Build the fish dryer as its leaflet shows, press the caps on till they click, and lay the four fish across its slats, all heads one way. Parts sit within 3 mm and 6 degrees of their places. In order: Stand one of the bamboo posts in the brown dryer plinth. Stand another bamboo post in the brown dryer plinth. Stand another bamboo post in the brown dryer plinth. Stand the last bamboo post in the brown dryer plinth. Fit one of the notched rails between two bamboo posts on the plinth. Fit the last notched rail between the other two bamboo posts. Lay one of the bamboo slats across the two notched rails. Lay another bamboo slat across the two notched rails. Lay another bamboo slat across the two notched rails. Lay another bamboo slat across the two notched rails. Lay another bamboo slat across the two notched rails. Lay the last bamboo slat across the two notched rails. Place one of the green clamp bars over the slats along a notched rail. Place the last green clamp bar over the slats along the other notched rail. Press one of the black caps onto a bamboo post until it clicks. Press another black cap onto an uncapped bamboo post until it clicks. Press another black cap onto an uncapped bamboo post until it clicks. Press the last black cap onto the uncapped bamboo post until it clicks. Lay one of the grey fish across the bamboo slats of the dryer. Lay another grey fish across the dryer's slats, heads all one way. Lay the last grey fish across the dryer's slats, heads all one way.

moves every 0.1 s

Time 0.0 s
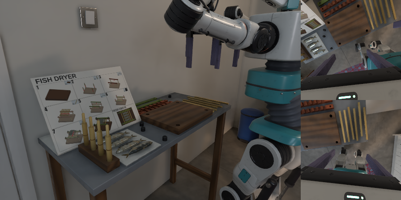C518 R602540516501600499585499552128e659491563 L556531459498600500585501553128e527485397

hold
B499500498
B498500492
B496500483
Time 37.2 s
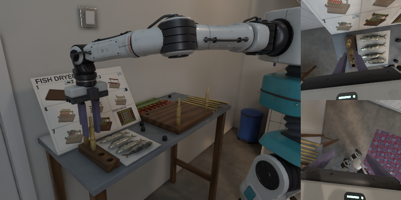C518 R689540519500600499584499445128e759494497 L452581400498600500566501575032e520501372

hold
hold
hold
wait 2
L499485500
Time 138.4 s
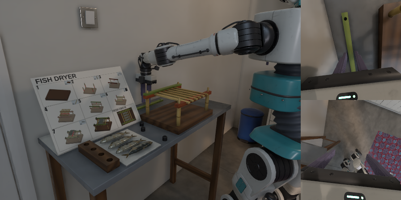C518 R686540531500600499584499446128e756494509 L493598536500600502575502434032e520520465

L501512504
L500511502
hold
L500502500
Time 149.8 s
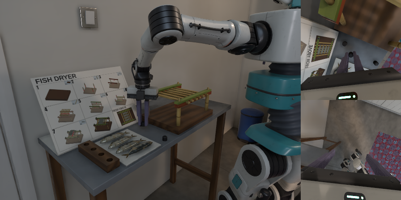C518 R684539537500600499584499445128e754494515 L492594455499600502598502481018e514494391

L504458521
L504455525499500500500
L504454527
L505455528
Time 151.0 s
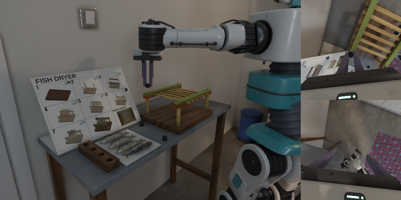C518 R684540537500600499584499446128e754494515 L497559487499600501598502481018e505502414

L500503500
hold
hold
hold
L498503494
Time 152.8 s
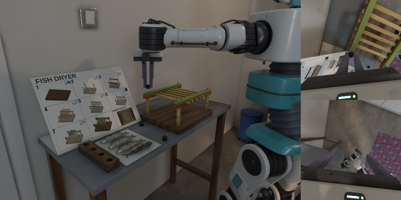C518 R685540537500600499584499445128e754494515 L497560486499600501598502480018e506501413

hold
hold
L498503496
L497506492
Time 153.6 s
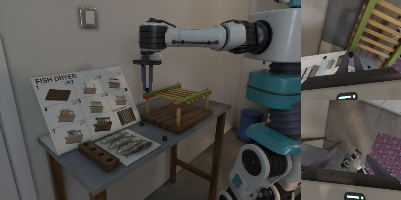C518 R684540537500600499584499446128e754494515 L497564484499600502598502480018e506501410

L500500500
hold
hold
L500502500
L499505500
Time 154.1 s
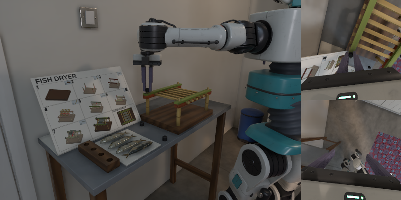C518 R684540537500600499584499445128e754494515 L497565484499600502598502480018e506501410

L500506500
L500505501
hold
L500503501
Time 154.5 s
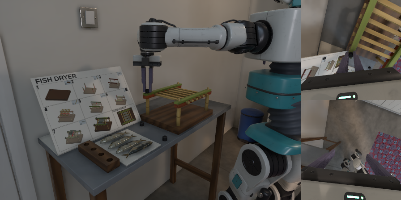C518 R685540537500600499584500446128e754494515 L497565484498600501598502480018e506501410

L500499500
L500494500
hold
L500497500
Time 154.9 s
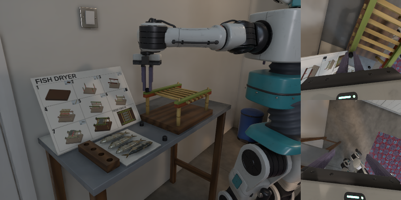C518 R685540537500600499584499445128e754494515 L497564484499600502598502480018e506501410

hold
hold
L500502500
L500504500500500500514
L500504500
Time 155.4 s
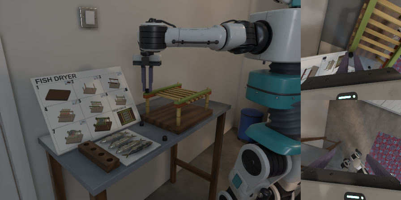C518 R684540537500600499584499445128e754494515 L497565484499600501598502480018e506501410

hold
hold
hold
hold
L500485501
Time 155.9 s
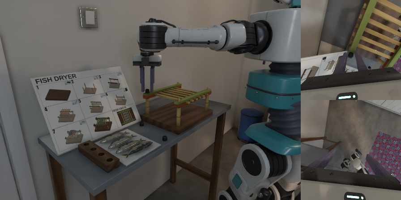C518 R684540537500600499584499446128e754494515 L497565484499600501598502480032e506501410

L499472500
L498473493
L496485487
L494514484
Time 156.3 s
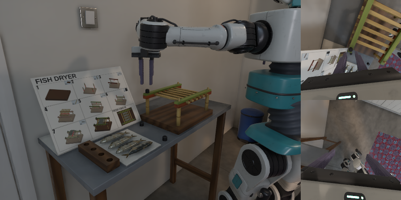C518 R684540537500600499584499446128e754494515 L495556481498600502598502480032e507500409

L493543484
L493553482e505497483
L493551481e505498485
L493549482e504497489
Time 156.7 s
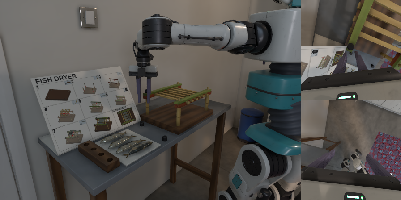C518 R684540537500600499584499445128e754494515 L492578473499600501598501480032e509498402

L491548482e502498494
L493541485
L496531488
L499516493
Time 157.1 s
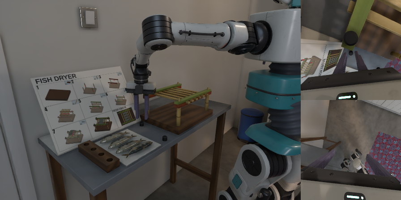C518 R684540537500600499584499445128e754494515 L490595466499600501598501480032e509498401

L499504497
hold
hold
L500507500
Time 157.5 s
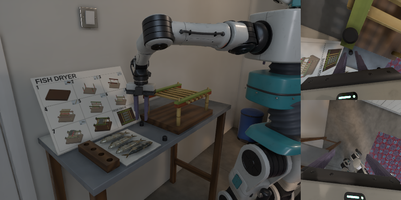C518 R684540537500600499584499445128e754494515 L490595466499600502598502480032e510498400

L500513499
L500516498
L500515498
L501509499
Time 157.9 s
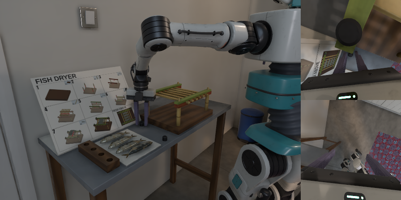C518 R684540537500600499584499446128e754494515 L490602465499600501598501480032e509499402

hold
hold
L500500500500499500468
hold
hold
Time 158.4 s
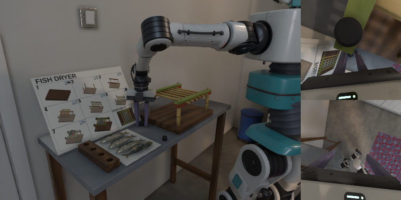C518 R684540537500600499584499446128e754494515 L490602465499600501598502481031e509499403

hold
hold
hold
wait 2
L500487499
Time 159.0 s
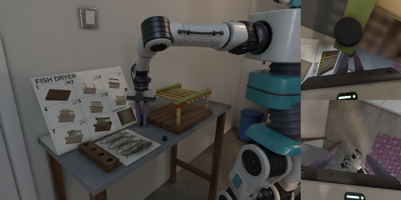C518 R684540537500600499584499445128e754494515 L490601465499600501598501481019e509499403

L500473499
L499459499
L498451500
L502447504
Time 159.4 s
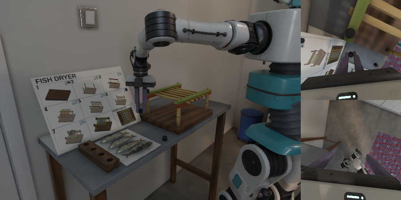C518 R684540537500600499584499445128e754494515 L490582465498600502598502481019e511495397

L507447510
L514451519
L521458526
L526470532
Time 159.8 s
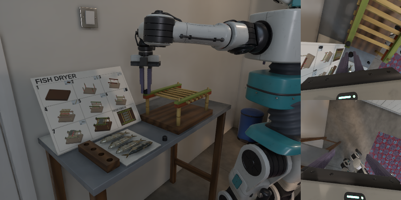C518 R684540537500600499584499445128e754494515 L496562474498600502598502481019e510496399

L530481536
L532490540
L532495543
L532498543e493513548
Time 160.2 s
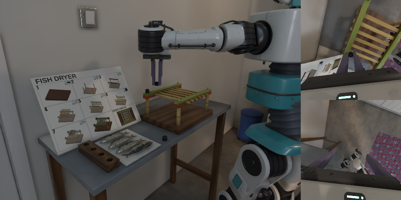C518 R684540537500600499584499446128e754494515 L510558492499600501598502481019e505503417

L532499542e497510548
L532500541e500508546
L533500541e504508548
L534500542
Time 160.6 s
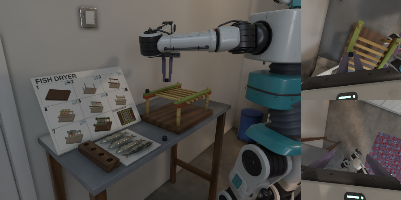C518 R684540537500600499584499446128e754494515 L524558511499600501598502481019e505507439

L534501544
L533500543
L530499541
L525502535
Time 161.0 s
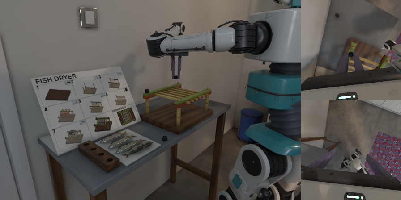C518 R684540537500600499584499445128e754494515 L538558529499600501598501481019e511509462

L519505526
L510505514
L503504503
L500505499
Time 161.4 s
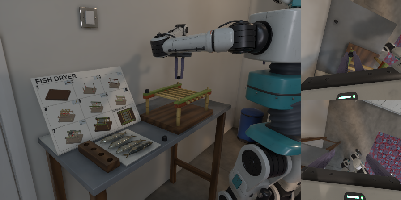C518 R684540537500600499584499446128e754494515 L541560534499600501598502481019e515510469

L499505499
hold
hold
hold
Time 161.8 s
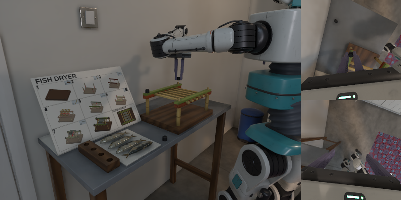C518 R684540537500600499584499445128e754494515 L541561534499600502598502481019e515511468

L498501494501501500500
L497503489
L498507491
L500509496499500499500
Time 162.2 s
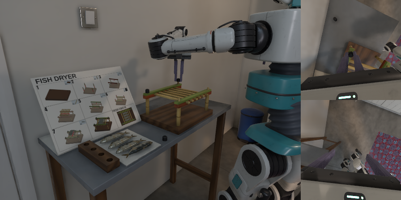C518 R684540537500600499584499446128e754494515 L541563531499600502598502480019e513512465

L500507499
hold
hold
hold
L500502501
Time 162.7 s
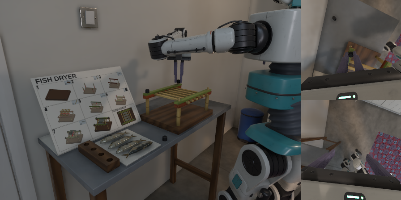C518 R684540537500600499584499445128e754494515 L540564531499600502598501480019e513513465

L500505501
L500506500
L500505500
hold
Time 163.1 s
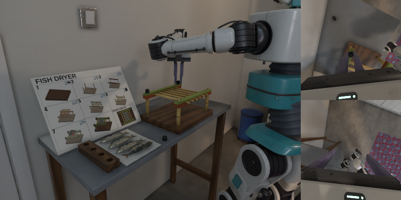C518 R684540537500600499584499445128e754494515 L540566531499600502598501480019e513513465

L500502500500500500500
L500499500
L500495499
L500494500
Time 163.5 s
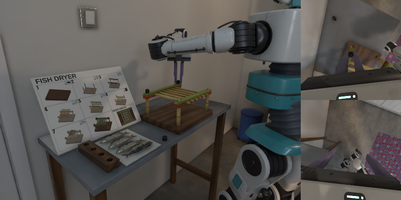C518 R684540537500600499584499446128e754494515 L540565531499600502598501480019e513513465

hold
L500499500
hold
L500500500
L500503500
L500505500500500500514
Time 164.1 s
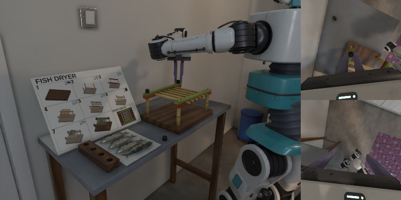C518 R684540537500600499584499445128e754494515 L540565531499600502598501480019e513513465

L500503499500500500513
hold
L500500500
hold
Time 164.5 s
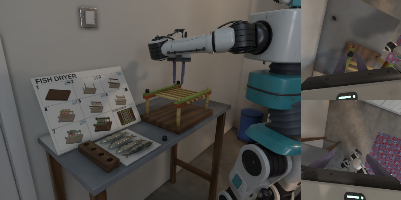C518 R684540537500600499584499446128e754494515 L540566531499600502598501480032e513513464

hold
hold
hold
L500486501
L500474503500499500500
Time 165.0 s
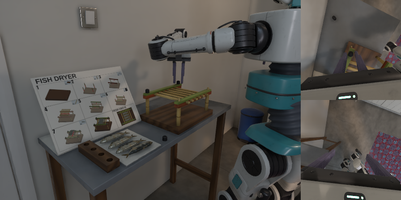C518 R684540537500600499584499446128e754494515 L540564531499600502598501480032e513513465

L500480511501494501500
L499495519502489501500e506493512
L497508525503485501500e507500511
L496517528504482501500e509505513
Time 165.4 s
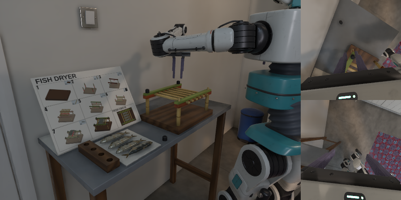C518 R684540537500600499584499445128e754494515 L540560538497600504600503495032e516510470

L496522530504481501500
L495524531504481501500
L495526531505482502500
L495527530505482502500
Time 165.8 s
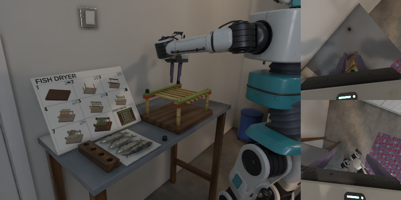C518 R684540537500600499584499446128e754494515 L538570551494599509597504524032e521514477

L496526530505481501500
L496525531505481501500
L496525531505481502500
L496525530504481502500
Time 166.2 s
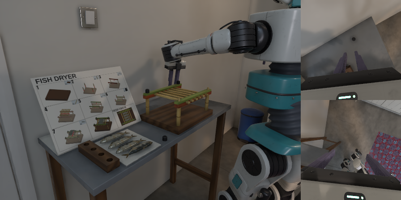C518 R684540537500600499584499445128e754494515 L537582563489599512586503551032e529518485

L496524531504482502500
L495524531505482502500
L496522526505485501500
L496518520503489501500
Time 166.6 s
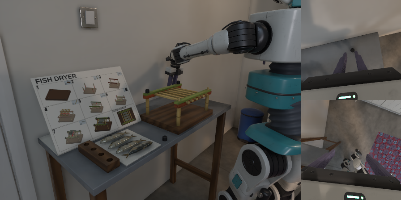C518 R684540537500600499584499445128e754494515 L536592575484598513570502571032e543521494

L497510511502494501500
L500503504
hold
hold
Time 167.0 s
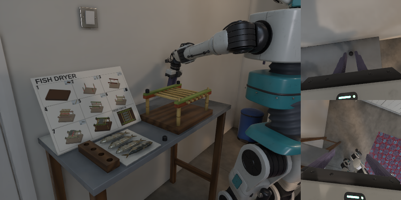C518 R684540537500600499584499446128e754494515 L535595578483598514566501575032e548521497

L500507499
L500513498
L501515498
L502513499
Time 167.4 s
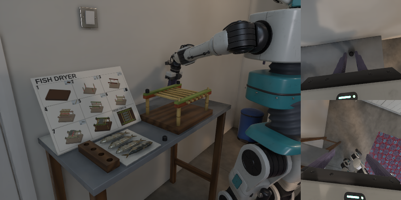C518 R684540537500600499584499445128e754494515 L535599577483597514566501575032e548523496

L501508499
hold
hold
L500500500500500500468
hold
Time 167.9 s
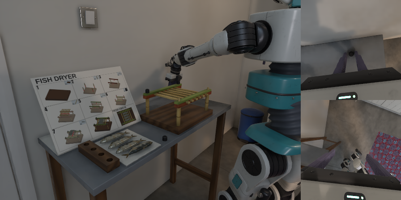C518 R684540537500600499584499445128e754494515 L536601577483597514566501575032e549524496

hold
hold
hold
hold
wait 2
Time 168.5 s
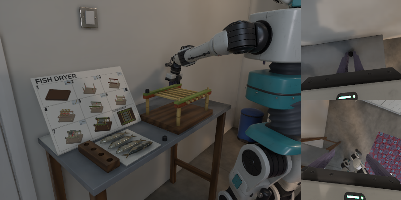C518 R684540537500600499584499445128e754494515 L536601577483597514566501575018e549524496

L503487495
L507475489e473492488
L511475478e466494482
L515480467
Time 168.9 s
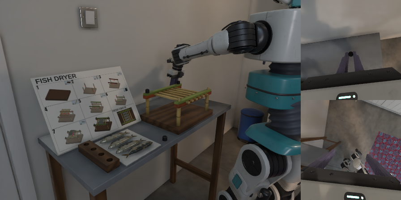C518 R684540537500600499584499446128e754494515 L539594572482597515566501575018e539522491

L518480461
L520479457
L522478455
L522475454
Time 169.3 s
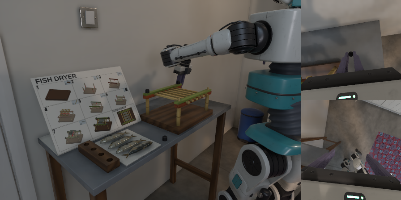C518 R684540537500600498584499445128e754494515 L548584554482597516566500575018e526523479

L521475454e483493483
L521479455e486493485
L522480455e489496487
L522479455e491493490
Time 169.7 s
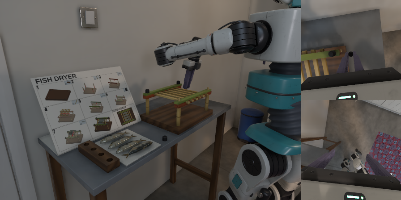C518 R684540537500600498584499445128e754494515 L557574535482597515566500575018e519520472

L522478454e490482492
L522478453e490473494
L523478453e493471497
L524477455e497468501
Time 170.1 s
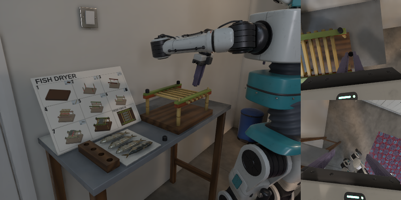C518 R684540537500600498584499445128e754494515 L567565515482597516566500575018e515511469

L523480459e500470504
Re500501500 L520487464e502475505
L513494474e503481503
L506500488
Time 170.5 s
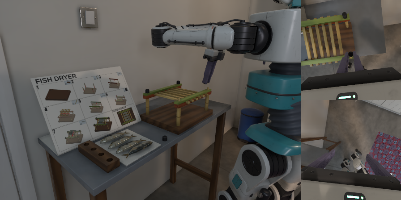C518 R685540537500600499584499446128e754494515 L576558500482597515566501575018e515500470

L502503497
L500504499
L500503500
hold
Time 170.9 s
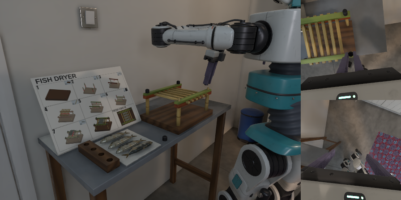C518 R684540537500600499584499446128e754494515 L576560499483597514566501575018e515500470

hold
hold
L504503496
L508507493
